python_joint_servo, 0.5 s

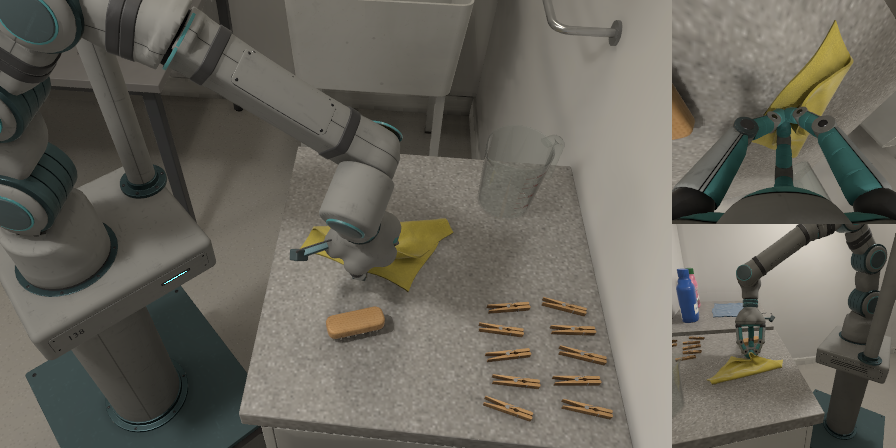R joints -46 11 19 95 29 55 -100, 350 411 904, -24 32 -92, -57 72 40, 0, tips 0 -6 181, 8 4 181, -8 4 180. Camera 796 -17 1717, -50 40 -76, 63 78 0
arm.servo_j([-0.795, 0.190, 0.329, 1.664, 0.507, 0.958, -1.739])
arm.gripper.move(0.000)
arm.move_thumb(0.000, -0.006, 0.181)
arm.move_index(0.008, 0.004, 0.181)
arm.move_middle(-0.008, 0.004, 0.180)

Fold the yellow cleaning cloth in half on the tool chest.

arm.servo_j([-0.744, -0.071, 0.390, 1.961, 0.752, 0.719, -1.603])
arm.gripper.move(0.047)
arm.move_thumb(0.000, 0.028, 0.156)
arm.move_index(-0.032, -0.018, 0.144)
arm.move_middle(0.031, -0.018, 0.144)
